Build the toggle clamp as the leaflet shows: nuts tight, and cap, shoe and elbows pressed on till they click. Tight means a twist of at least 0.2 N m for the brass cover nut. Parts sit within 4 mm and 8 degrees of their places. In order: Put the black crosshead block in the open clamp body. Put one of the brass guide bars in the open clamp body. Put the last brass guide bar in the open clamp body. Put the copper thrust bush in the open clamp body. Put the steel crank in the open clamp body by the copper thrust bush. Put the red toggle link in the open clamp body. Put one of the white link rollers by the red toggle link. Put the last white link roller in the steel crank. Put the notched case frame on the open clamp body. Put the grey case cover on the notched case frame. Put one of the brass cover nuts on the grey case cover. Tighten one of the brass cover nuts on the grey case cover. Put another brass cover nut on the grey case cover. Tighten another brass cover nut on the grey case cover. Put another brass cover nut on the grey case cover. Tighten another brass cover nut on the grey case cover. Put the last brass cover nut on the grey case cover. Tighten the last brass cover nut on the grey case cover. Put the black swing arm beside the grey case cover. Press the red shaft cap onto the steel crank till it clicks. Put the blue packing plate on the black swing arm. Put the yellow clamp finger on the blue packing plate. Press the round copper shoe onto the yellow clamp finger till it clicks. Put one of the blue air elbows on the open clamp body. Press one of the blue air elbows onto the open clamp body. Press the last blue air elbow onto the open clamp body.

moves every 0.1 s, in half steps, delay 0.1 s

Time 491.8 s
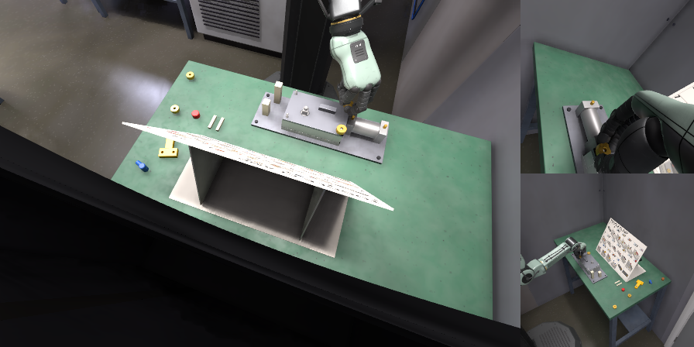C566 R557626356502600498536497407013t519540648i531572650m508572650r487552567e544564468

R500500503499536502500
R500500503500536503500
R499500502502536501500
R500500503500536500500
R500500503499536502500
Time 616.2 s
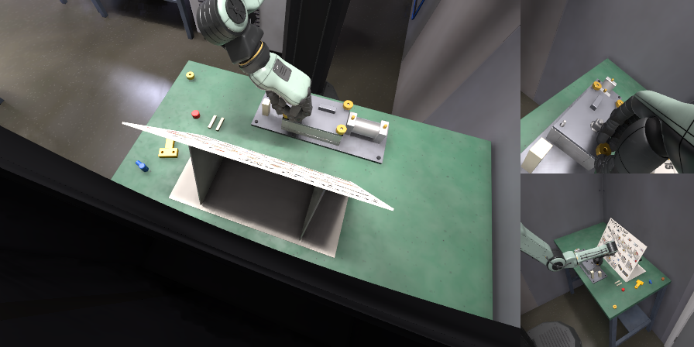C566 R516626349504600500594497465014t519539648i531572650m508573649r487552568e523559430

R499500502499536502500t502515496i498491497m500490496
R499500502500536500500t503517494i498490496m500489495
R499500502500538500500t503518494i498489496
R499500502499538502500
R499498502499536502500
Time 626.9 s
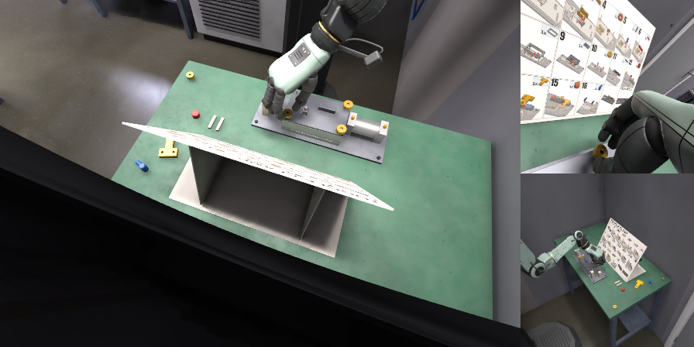C566 R518624348497600498409497458024t520535648i530577650m508577649r487548580e544568451

R499500502498462499500
R499502502498462499500
R502500501498464499500
R500500500500464500500
R499500502500464500500
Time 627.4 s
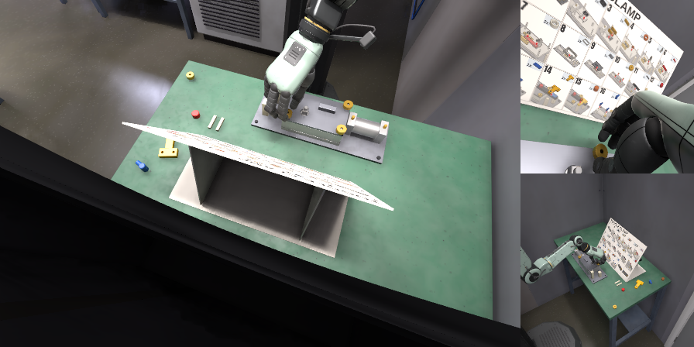C566 R518624348498600498428497431024t520535648i530577650m508577649r487548580e543569460

R499500502498464499500
R497500500498464499500
R498500499500464500500
R500500500500462500500
R499500502498462499500
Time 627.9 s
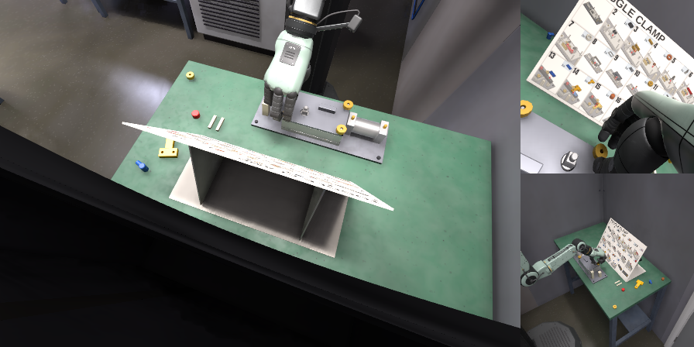C566 R518624349499600497459497409024t520535648i530577650m508577649r487548580e542570463

R499500502498464499500
R499500502500464500500
R497500500500462500500
R498500499500462500500
R498500499500464500500
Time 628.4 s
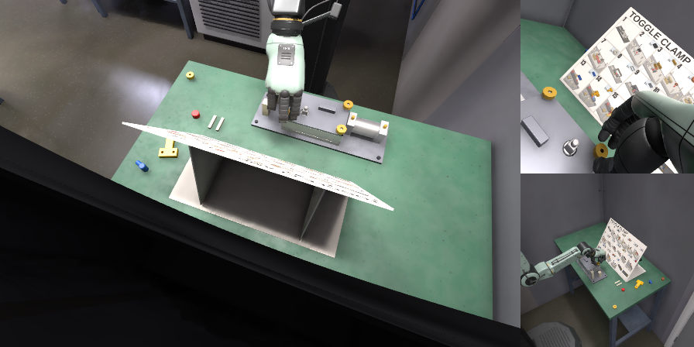C566 R518624349500600497491497400024t520535648i530577650m508577649r487548580e541570462

R500500500500464500500
R499500502501464498500
R500500500501464498500
R498500499500462500500
R498500499500462500500
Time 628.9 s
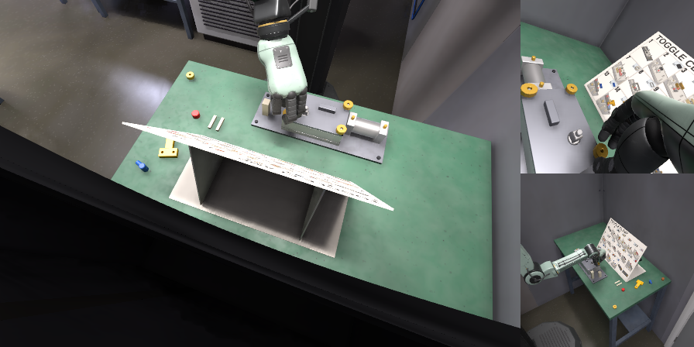C566 R517624349502600497530497405024t520535648i530577650m508577649r487548580e537569456

R500498500501464498500
R500498500501464498500
R498500499500464500500
R498500499502464501500
R500500500503462500500
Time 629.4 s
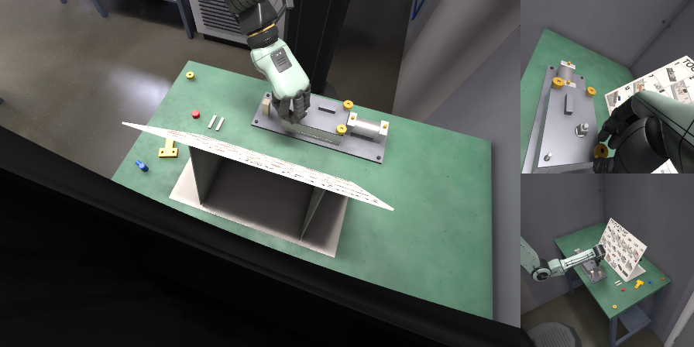C566 R517624349502600497559496419024t520535648i530577650m508577649r487548580e531566447

R500500500501462498500
R498500499500464500500
R500500500500464500500
R500500500501464498500
R500500497503464500500
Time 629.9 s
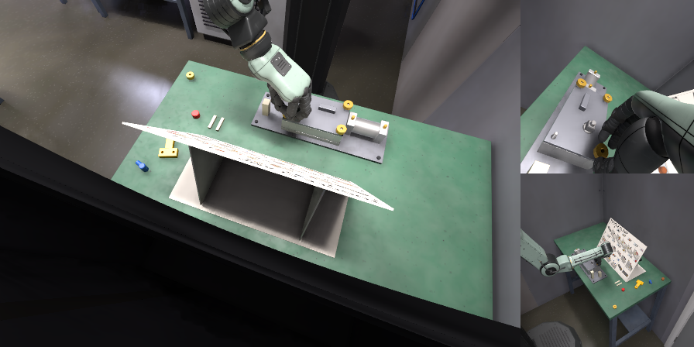C566 R516624349503600498586497449024t520535648i530577650m508577649r487548580e526562437

R500498497502464501500
R500498500500462500500
R500500500500462500500
R500500500500472500500
R500498500
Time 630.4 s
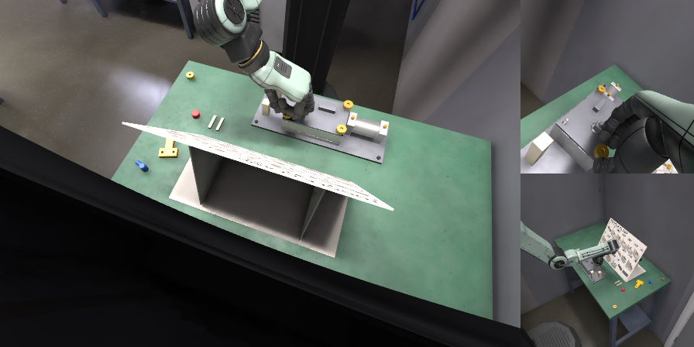C566 R516624349503600500598497483024t520535648i530577650m508577649r487548580e521556425

hold
hold
hold
R500500500500484500500
R498502499500468500500
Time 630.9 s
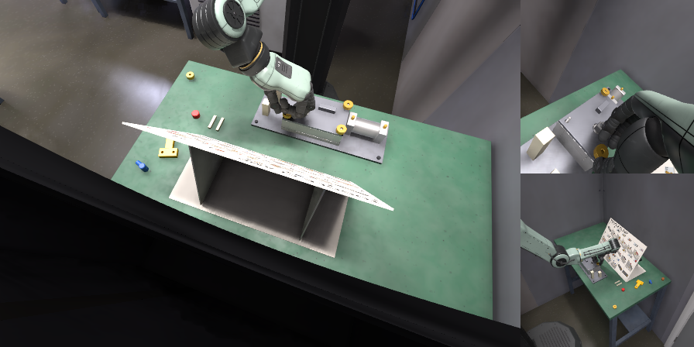C566 R516624349503600500599497488024t520535648i530577650m508577649r487548580e520555424

R500500497502462501500
R501500498502462501500
R501500498500464500500
R500502500501464498500
R500502500500462500500
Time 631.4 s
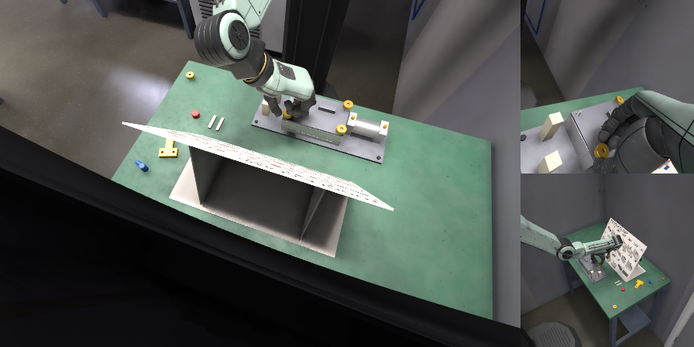C566 R516625348503600501598497522024t520535648i530577650m508577649r487548580e518547413

R501504498500462500500
R501506498502464501500
R501504498502466501500
R500502500500480500500
R502498501500494500500m500501501
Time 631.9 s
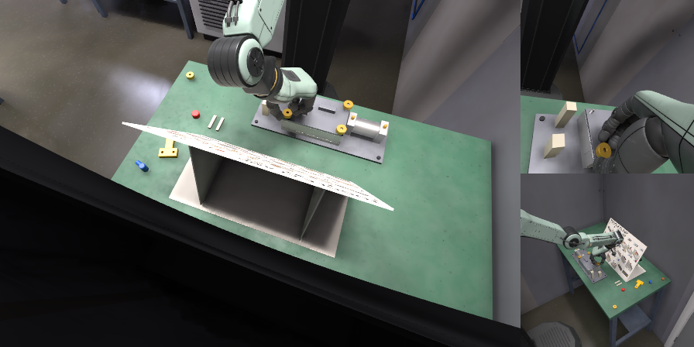C566 R516626348503600502584497554024t520535648i530577650m508577649r487548580e518535400

hold
R500500500
hold
hold
Rm501500500
